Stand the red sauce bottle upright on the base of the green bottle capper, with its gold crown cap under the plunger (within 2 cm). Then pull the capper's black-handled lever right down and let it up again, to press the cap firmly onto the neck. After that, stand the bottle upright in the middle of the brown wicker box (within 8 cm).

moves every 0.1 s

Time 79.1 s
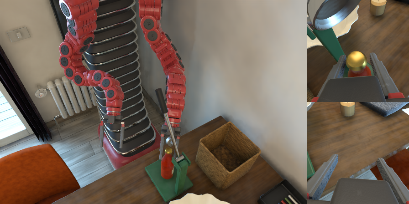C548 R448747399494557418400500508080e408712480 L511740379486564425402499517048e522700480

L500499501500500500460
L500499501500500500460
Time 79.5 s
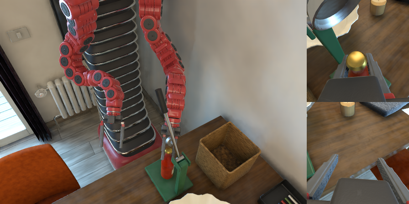C548 R448747399494557418400500508080e408712480 L511740379486564425402500517026e521700480

L500498501499499500468
hold
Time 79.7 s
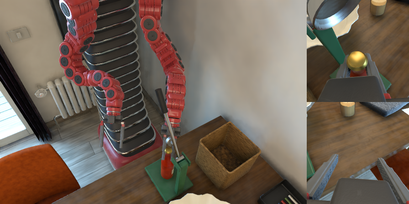C548 R448747399494557418400500508080e408712480 L511740379487564424401499517025e521700480

L501497501
L505490504500500500500
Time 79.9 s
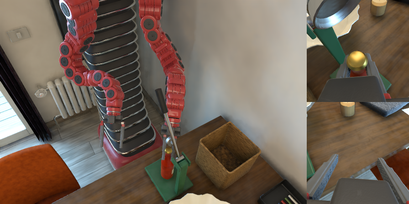C548 R448747399494557418400500508080e408712480 L511740379487564424401499517025e521700480

L510483509
L515480513
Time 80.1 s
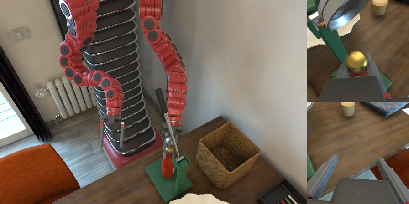C548 R448747399494557418400500508080e408712480 L513738380487564425401499516025e523699481

L516481516
L512488513
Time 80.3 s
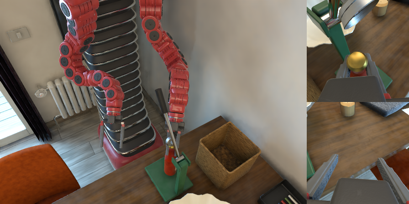C548 R448747399494557418400500508080e408712480 L516735383487564425401500516025e525698483

hold
hold
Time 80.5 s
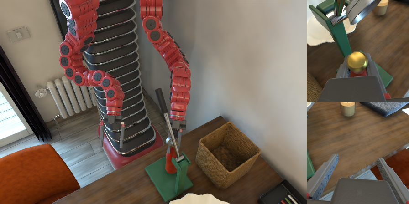C548 R448747399494557418400500508080e408712480 L517735384487564425401499517025e527698485

hold
hold
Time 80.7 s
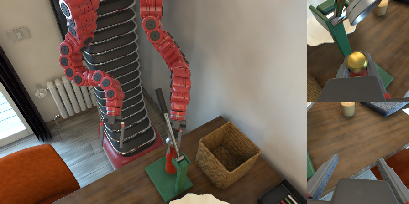C548 R448747399494557418400500508080e408712480 L517735384487564425401499517025e527698485

hold
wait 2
L500496501
